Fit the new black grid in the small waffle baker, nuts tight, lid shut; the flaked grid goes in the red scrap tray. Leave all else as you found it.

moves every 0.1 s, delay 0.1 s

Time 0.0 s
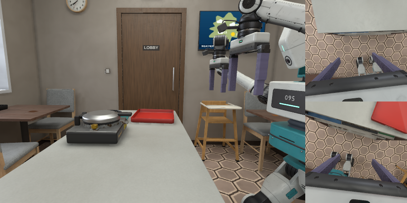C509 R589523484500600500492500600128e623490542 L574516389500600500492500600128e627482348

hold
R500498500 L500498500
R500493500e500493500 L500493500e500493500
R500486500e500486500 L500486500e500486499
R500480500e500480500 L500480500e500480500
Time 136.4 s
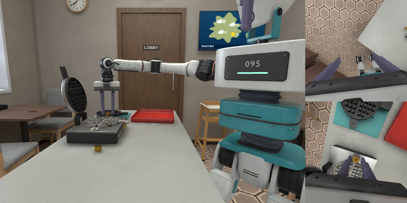C509 R439555475500600500600500496038e505489512 L554481320500600500434500575128e620447319

R500500500500550500500
R500500500500549500500
R499500500500549501500
R499500500500550501500e501497500
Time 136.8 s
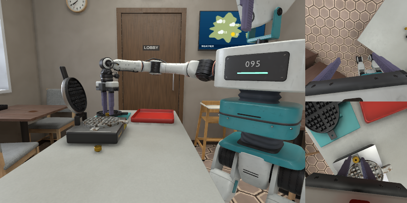C509 R439554475499600500570501429038e505490512 L554481320500600500434500575128e620447319

R500500500500550500500
R500499500500549500500
R501500501500549500500
R500500501500549500500
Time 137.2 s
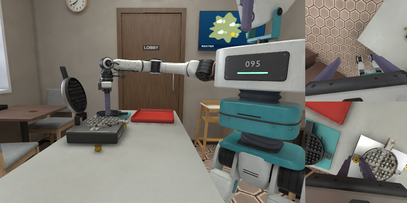C509 R439554475500600501502501400038e505489512 L554481320500600500434500575128e620447319

R500500500500550500500
R500500499500550500500
R500500499500549500500
R500500500500549500500e500497499
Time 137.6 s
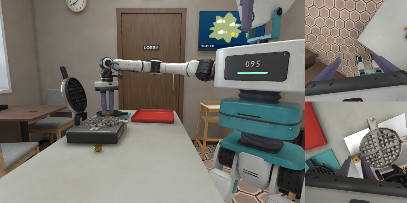C509 R439554475500600501433501426038e505490512 L554481320500600500434500575128e620447319

R500500500500550500500
R500500500500550500500
R500501501500549500500
R500501500500549500500
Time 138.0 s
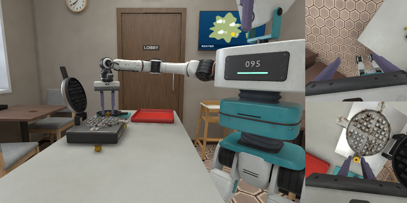C509 R439555475500600500400500492038e505489512 L554481320500600500434500575128e620447319

R500500500500550500500
R500500500500550500500
R500500500500538500500
R501500500500518500500
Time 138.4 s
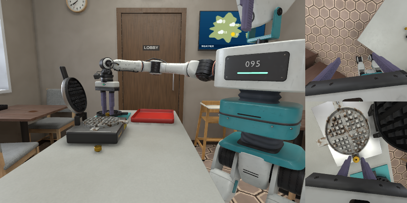C509 R439555475500600500418500557038e505490512 L554481320500600500434500575128e620447319

hold
R500500500
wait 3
R499500500500500500462
hold
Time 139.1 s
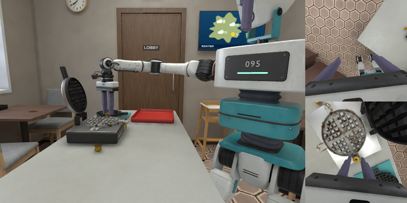C509 R439555475500600500420500560038e505490512 L554481320500600500434500575128e620447319

R500500500
hold
hold
hold
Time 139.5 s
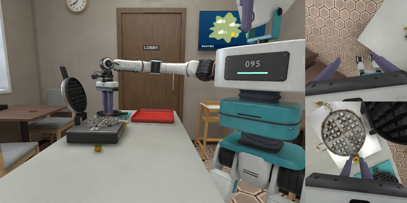C509 R439555475500600500420500560026e505490512 L554481320500600500434500575128e620447319

R500500500500491500500
R500500500500474500500e500497499
R500500500500463500500
R500499500500460500500
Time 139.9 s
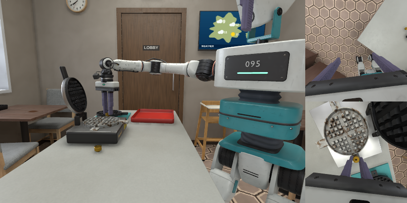C509 R439555475500600500407500538026e505489512 L554481320500600500434500575128e620447319

R500500501500459500500
R500500501500459500500
R500500501500459500500
R500500501501459500500
